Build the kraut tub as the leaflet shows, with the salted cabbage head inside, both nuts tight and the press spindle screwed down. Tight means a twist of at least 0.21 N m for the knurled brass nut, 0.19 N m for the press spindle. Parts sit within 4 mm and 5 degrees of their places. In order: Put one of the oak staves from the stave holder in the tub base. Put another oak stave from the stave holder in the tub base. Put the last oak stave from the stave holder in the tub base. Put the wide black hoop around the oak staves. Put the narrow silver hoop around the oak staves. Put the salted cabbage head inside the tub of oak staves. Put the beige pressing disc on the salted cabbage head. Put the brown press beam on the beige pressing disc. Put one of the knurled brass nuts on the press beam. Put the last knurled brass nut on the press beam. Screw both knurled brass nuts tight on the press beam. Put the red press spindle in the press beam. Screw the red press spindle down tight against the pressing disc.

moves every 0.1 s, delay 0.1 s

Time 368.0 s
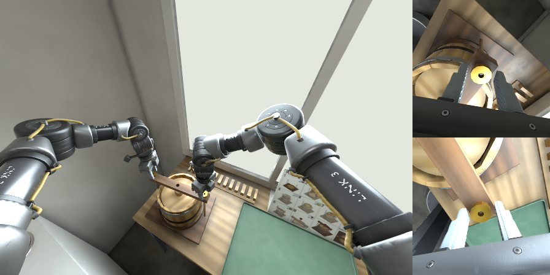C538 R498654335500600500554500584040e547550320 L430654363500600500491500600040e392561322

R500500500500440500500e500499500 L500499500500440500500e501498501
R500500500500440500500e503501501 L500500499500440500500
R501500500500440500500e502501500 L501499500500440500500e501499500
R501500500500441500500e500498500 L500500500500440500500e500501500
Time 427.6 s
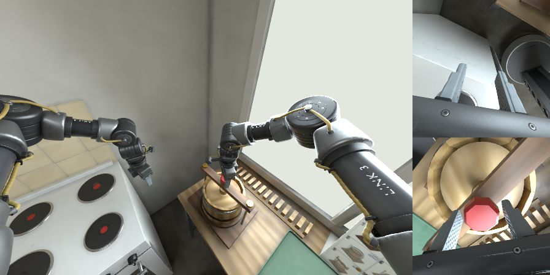C538 R524651352500600500474500597061e566546321 L428646347500600500577500437044e386543318

R500499500500442500460
R501500500500460500460
R500499499500483500460
R500500499500497500490
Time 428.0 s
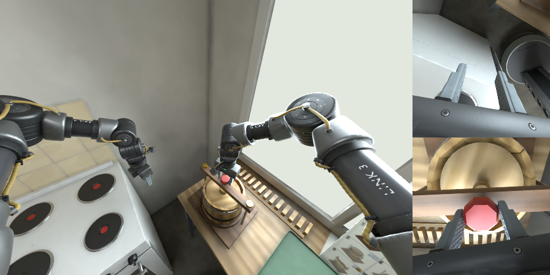C538 R524651352500600500418500558049e564544321 L428646347500600500578500437044e386544318

R500500499500502500490
R500500499500520500490
R500500499500544500500
R500500499500557500500
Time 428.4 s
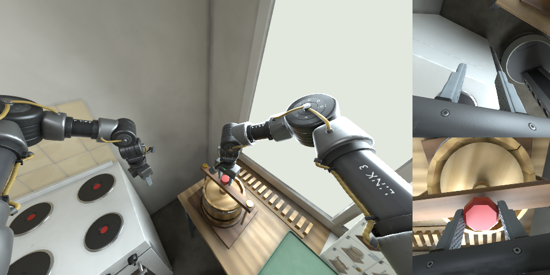C538 R524651352500600500431500572049e565544321 L428646347500600500577500437044e386544318

R500500500500561500500
R500500500500561500500
R500500500500561500500
R500500500500560500500
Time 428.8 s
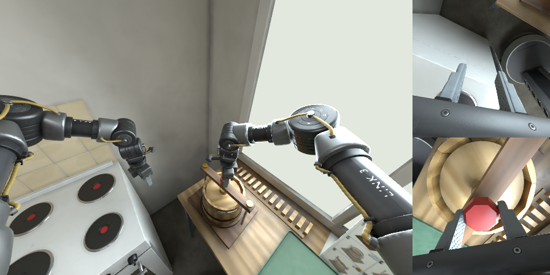C538 R524651352500600500513500599049e568551322 L428646347500600500577500437044e386544318

R500500500500560500500
R500500500500560500500e504513500
R500500500500560500500e502505499
R500500500500560500500e500500500
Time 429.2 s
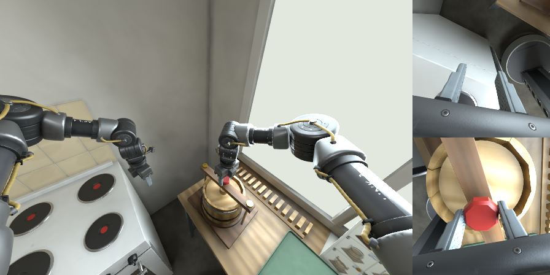C538 R524651351500600500585500553049e570557322 L428646347500600500577500437044e386543318

R500500500500561500500e500500501
R500500500500561500500e500499500
R501500500501561500500e502501500
R501500500500560500500e501500501
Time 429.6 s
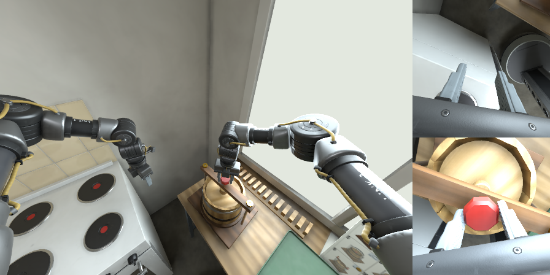C538 R524651352500600499594500467049e571558322 L428646347500600500578500437044e386543318

R501500500500561500500e501499500
R501500500500560500500e501500500
R501500500500560500500e501500500
R501500500500561500500e500499501
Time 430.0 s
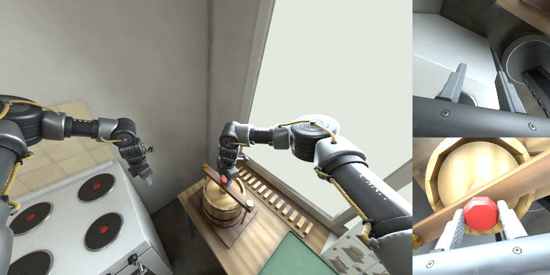C538 R524652352500600500533500406049e571558322 L428646347500600500577500437044e386544318

R501500500500560500500e501501500
R501500500500560500500e500501501
R501500500500560500500e500501501
R501500499500561500500e500501501
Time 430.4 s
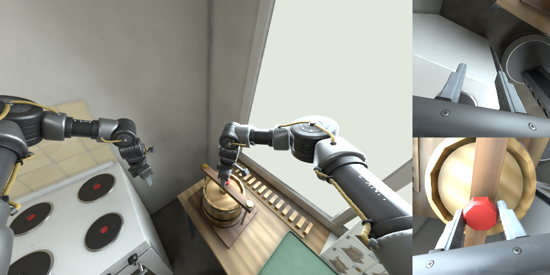C538 R524653352499600500448500415049e571559322 L428646347500600500578500437044e386544318

R501500499500561500500e499500500 Le499503499
R501500499500560500500
R501500499500559500500e502508500
R501500499500541500500
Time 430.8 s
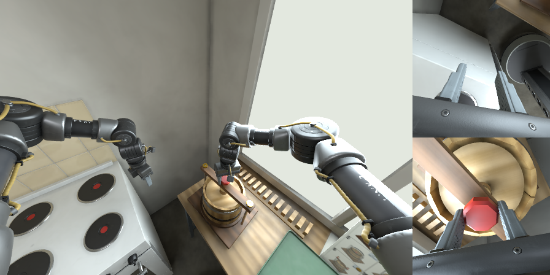C538 R524652351500600500401500487049e572560321 L428646347500600500578500437044e386544318

R500500499500517500500
hold
hold
R500499499500500500515
R500499499500500500512
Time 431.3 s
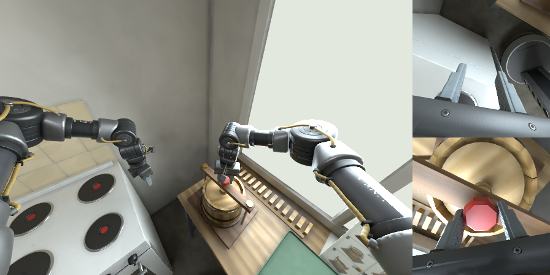C538 R524653352500600501401500513049e572562321 L428646347500600500578500437044e385544318

hold
hold
hold
hold
